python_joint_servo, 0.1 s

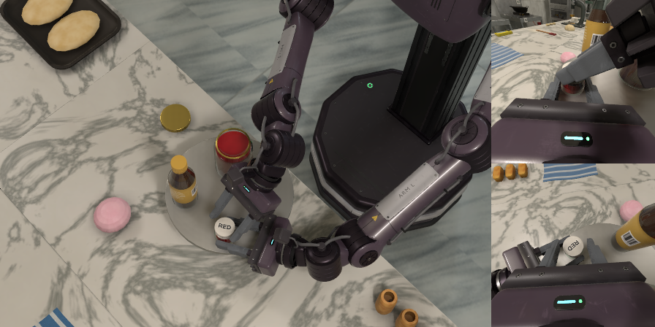R joints 76 -16 -43 30 -25 -65 -111, 778 77 144, 67 -4 -74, -6 -100 0, 53. L joints 81 20 -116 32 23 49 -78, 779 81 105, 41 -88 -26, -91 -42 0, 44. Torso joints 684. Camera 1130 521 1579, -30 -32 -90, -73 69 -1
right.servo_j([1.331, -0.278, -0.745, 0.531, -0.441, -1.137, -1.933])
right.gripper.move(0.053)
left.servo_j([1.407, 0.353, -2.023, 0.563, 0.398, 0.849, -1.368])
left.gripper.move(0.044)
torso.move(0.684)

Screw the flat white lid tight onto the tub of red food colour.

right.servo_j([1.313, -0.249, -0.736, 0.574, -0.484, -1.111, -1.952])
left.gripper.move(0.034)
